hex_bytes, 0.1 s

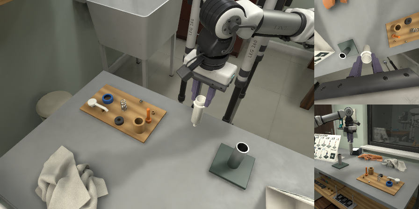R 121 416 391, 0 100 0, -81 0 59, 27. Base. Camera 678, 1 75 66, 100 -1 0

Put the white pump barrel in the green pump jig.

7C76FD806800800800D1B800800800
